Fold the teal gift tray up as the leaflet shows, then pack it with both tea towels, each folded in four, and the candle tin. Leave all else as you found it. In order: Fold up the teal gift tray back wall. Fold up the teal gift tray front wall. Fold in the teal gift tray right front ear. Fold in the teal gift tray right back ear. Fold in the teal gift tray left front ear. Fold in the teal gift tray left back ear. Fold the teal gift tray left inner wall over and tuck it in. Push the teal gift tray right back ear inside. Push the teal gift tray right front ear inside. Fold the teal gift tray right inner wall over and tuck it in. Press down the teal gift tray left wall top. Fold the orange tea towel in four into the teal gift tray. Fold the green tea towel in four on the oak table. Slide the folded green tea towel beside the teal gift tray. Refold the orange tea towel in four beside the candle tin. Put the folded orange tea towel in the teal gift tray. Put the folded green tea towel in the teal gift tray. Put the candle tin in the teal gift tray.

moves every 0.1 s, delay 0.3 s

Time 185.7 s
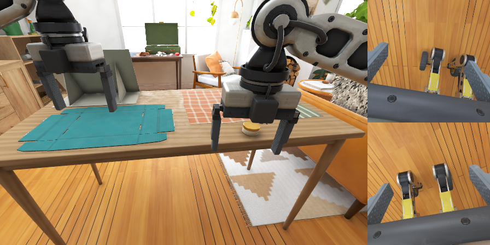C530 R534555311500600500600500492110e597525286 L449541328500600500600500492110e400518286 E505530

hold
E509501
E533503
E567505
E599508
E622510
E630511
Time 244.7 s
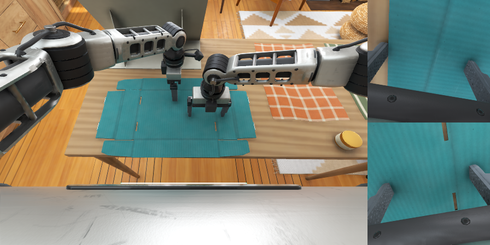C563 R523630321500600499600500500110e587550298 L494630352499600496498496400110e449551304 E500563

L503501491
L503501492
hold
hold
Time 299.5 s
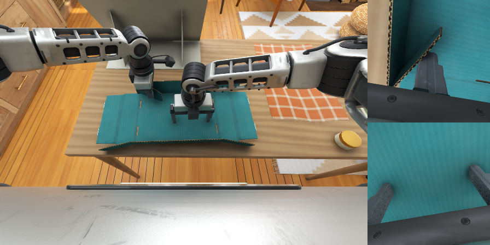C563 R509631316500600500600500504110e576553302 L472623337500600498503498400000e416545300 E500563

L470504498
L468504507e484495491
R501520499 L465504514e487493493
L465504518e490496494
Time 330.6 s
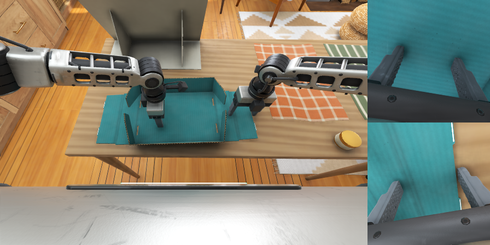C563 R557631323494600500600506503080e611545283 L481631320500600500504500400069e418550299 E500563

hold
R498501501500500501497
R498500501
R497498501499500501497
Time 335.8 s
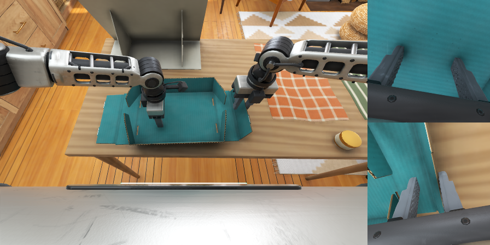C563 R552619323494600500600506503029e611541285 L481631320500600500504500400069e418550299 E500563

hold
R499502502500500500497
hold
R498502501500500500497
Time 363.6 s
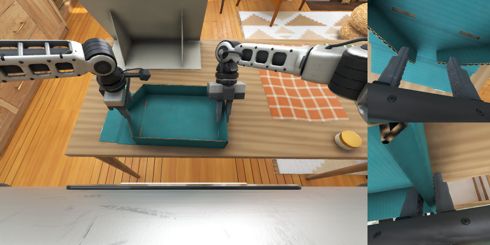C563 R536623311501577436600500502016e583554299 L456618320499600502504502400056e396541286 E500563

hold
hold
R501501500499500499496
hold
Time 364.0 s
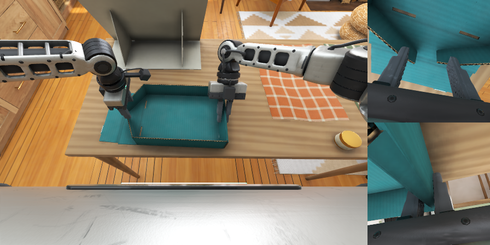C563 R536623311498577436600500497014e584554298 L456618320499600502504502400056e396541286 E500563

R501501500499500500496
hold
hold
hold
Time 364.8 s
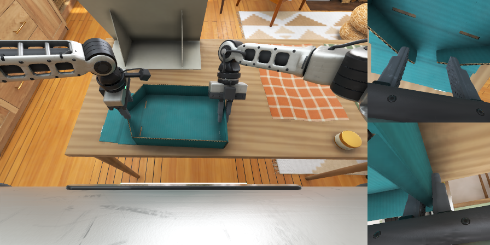C563 R536623311497577436600500496010e584554298 L456618320499600502504502400056e396541286 E500563

R500505501
R500505501
R500506501
R500508501499500499496
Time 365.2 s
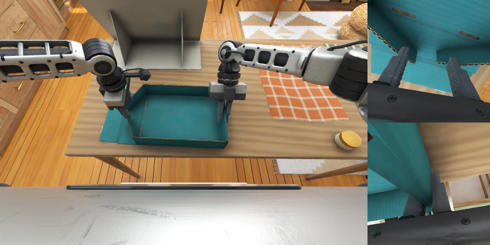C563 R536624311497577436600500496010e584554298 L456618320499600502504502400055e396541287 E500563

R500509500500500499509
R499509500
R500509500
R500508500498499500500
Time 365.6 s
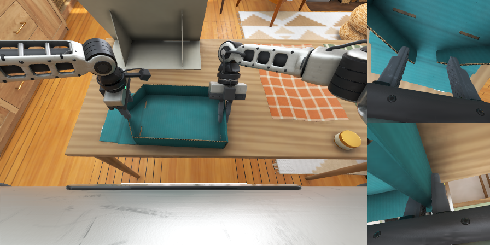C563 R536624311497577436600500496009e583554299 L456618321499600502504502400055e396541287 E500563

hold
hold
hold
hold
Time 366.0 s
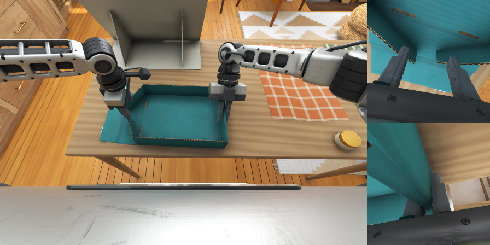C563 R536625311498578437600500496010e584554299 L456618321499600501504502400055e396541287 E500563

hold
R499508499496499500497
R499509499496499500495
R499511499
R499512499
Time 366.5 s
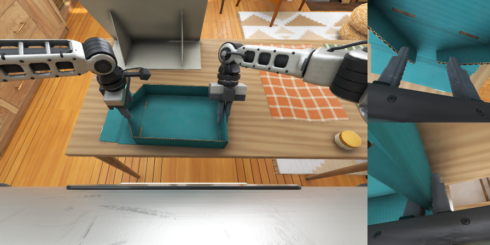C563 R536625311498578438600500496010e584554298 L456618321499600501504501400055e396541287 E500563

R499513499
R499514499
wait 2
R499514499496500500514
hold
R500512498495499499487
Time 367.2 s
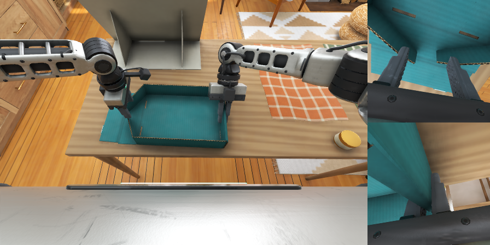C563 R536625312498578438600500496009e584555299 L456618321499600502504502400055e396541287 E500563

hold
R502510497493498499500
R501511497
hold
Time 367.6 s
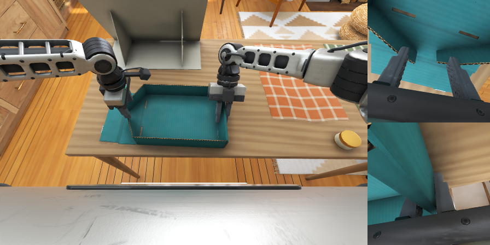C563 R536626312497580440600501496014e584555298 L456618321499600501504501400056e396541287 E500563

R501512497493499499496
hold
hold
hold
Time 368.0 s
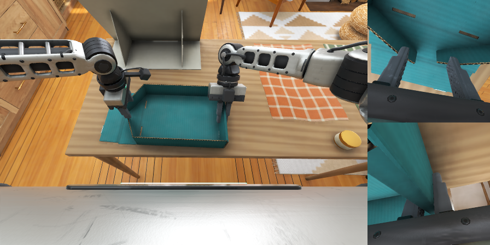C563 R536626312497580440600501496013e584555299 L456618321499600502504502400056e396541287 E500563

R501512497493500499490
hold
R499512497493500499495
hold
hold
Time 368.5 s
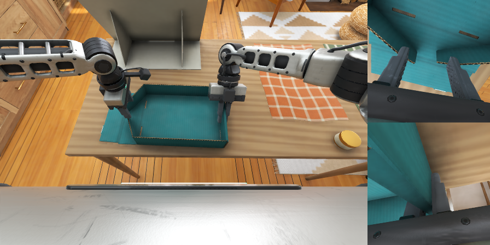C563 R536626312498580440600500496009e584555299 L456618321499600502504502400056e396541287 E500563

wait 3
R499512497493500500506
hold
hold
R499513497
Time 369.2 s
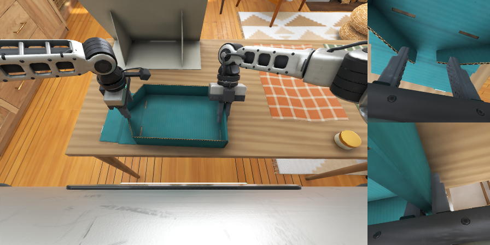C563 R537626312498580440600500496009e584554299 L456618321499600502504502400056e396541287 E500563

hold
R499514497
R499515497
L501515496
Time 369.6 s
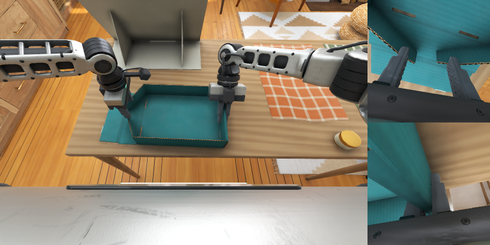C563 R537627312498580440600500496009e584555299 L456618321499600502504502400056e396541287 E500563

hold
hold
hold
R499515497493500499500
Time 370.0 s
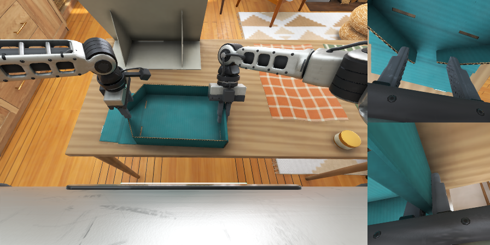C563 R537627312498580440600500496009e584555299 L456618321499600502504502400056e396541288 E500563

R500516497492500497500
R500516497492500496500
R501517497492500495500
R502517496492500494500
R502518497492500493500
R502518497492499494506
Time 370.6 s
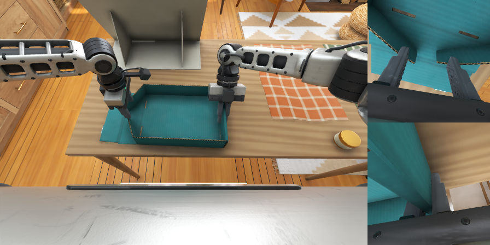C563 R537627313499580440600498496009e583555299 L456618321499600502504502400056e396541288 E500563

hold
hold
hold
hold
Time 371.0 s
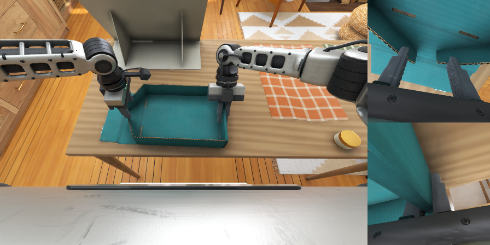C563 R537627313501580440600495495010e583554300 L456618321499600502504502400056e396541288 E500563

R502518497492499496490
hold
hold
R502517497
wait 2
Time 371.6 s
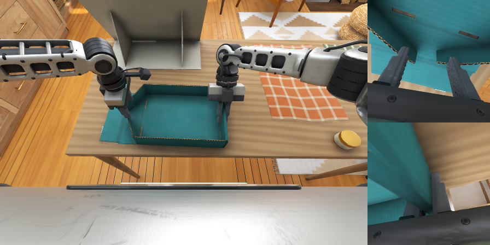C563 R537627313501580440600496495010e583554300 L456618321499600502504502400056e396541288 E500563

hold
R502516497492499494515
R502514497492499494516
R502512496
R501510496
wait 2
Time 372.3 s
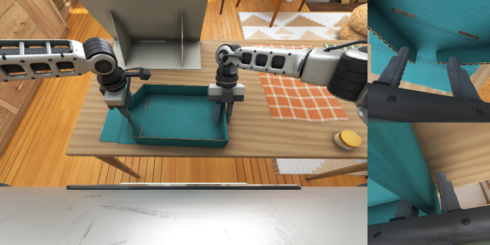C563 R537627313502581441600494495026e583554299 L456618321499600502504502400056e396541288 E500563

R500508496491499500500
R500506496491499501500
R500504497492498501500
R500502497493498502500
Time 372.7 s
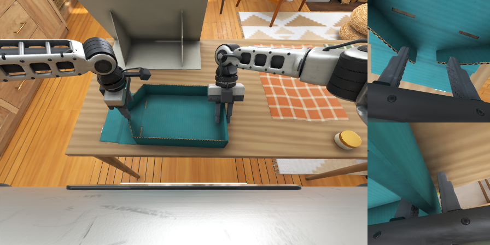C563 R537627312503581441600492495026e582554300 L456618321499600501504501400056e396541287 E500563

R499501498493499502500 L501514496
R499499498494499502500
R499498499
R499497499496499502500
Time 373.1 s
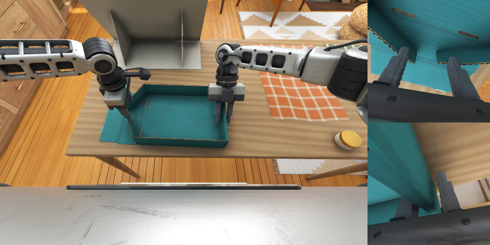C563 R537626312502579439600495496026e583554299 L456618320499600501504501400056e396541287 E500563

R498496500497500503500
R498496501
R499498501499500501500
hold
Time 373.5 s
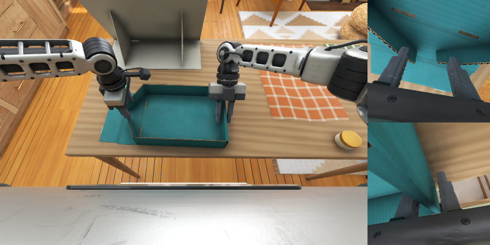C563 R537624311500577436600497497026e583554299 L456618320499600501504501400056e396541287 E500563

R500501501
hold
R500500501501500500504
R500495502504500500500
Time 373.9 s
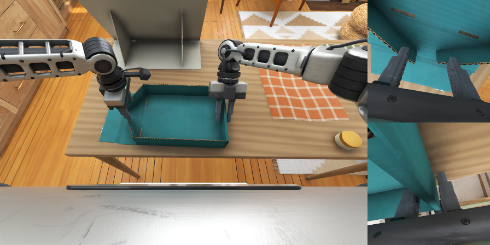C563 R536623311498576435600500496026e583554298 L456618320499600501504501400056e396541287 E500563

R500489503507500500500
R500482504511500500500
R499478505515500499506
R496479505517500499500
R491484505516500500515
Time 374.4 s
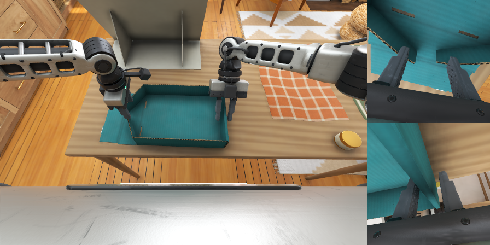C563 R536621311498580440600500497030e586552298 L456618320499600501504501400056e396541287 E500563

R484491506516500500500
R478496506517500499515
R475498506517500499500
R475499506516500499513
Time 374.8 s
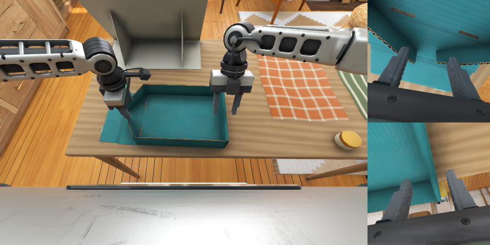C563 R535612313499592461600500497051e594545297 L456618320499600501504501400056e396541287 E500563

R476500506515500500500
R478503505514500500500
R484515504510500500500
R490528503
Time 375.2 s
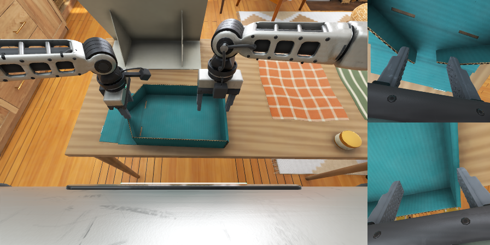C563 R525610315500599485600499496079e591543299 L456618320499600501504501400056e396541287 E500563

R495536502501500500500
R497536501500500500504
R498529501
R499521501500500500497
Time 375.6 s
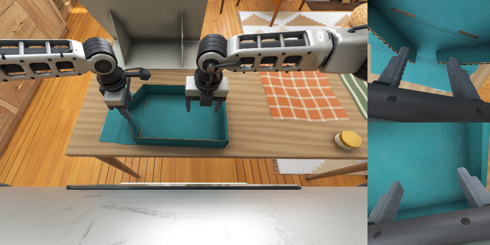C563 R517616317500600500600500496079e586545301 L456618320499600501504501400056e396541287 E500563

R499512501
hold
hold
hold
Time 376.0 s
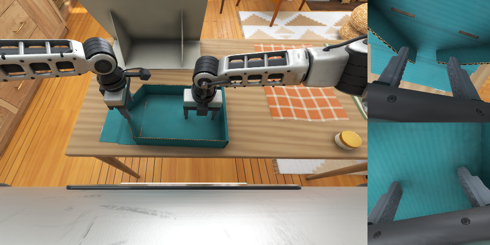C563 R516628317500600500600500496080e583552300 L456618320499600501504501400056e396541287 E500563

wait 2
R500502500
R500505500
R500507501
R500508501
R500508501
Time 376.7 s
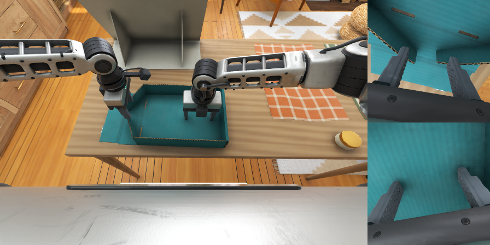C563 R516629317500600500600500496080e582552300 L456618320499600501504501400056e396541287 E500563

R500509501
R500510501
hold
hold
